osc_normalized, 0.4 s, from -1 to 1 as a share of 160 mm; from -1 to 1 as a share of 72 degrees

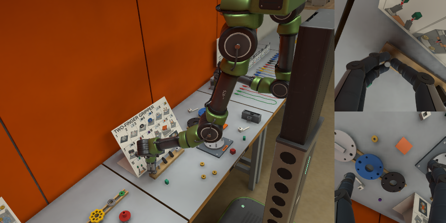R 438 -265 992, 0 0 -100, -71 71 0, 126, tips 0 -75 146, 12 74 147, -12 74 147. L 477 338 846, 1 0 -100, 50 -86 1, 0, tips 0 9 146, 12 -9 147, -12 -8 146. Base. Camera -292 983 1883, 57 -60 -56, -76 -64 -10

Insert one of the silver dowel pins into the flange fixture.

[0.000, 0.000, 0.000, 0.000, 0.000, 0.000, -1.00, 0.000, 0.000, 0.000, 0.000, 0.000, 0.000, 0.000, 0.000, 0.000, -0.025, -0.030, 0.138, 0.000, 0.000, 0.000, 1.00, 0.000, 0.000, 0.000, 0.000, 0.000, 0.000, 0.000, 0.000, 0.000, 0.000, 0.000, 0.000]
